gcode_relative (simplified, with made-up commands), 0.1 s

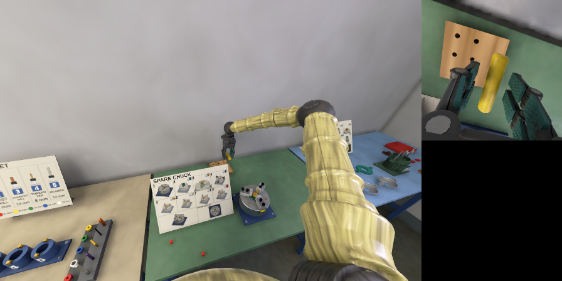R 829 -478 142, -1 1 -100, -12 -99 -1, 50. Base. Camera 132 -36 833, 76 -33 -57, -40 -92 0

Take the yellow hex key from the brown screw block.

G91 G1 X-0.6 Y0.1 Z-1.8
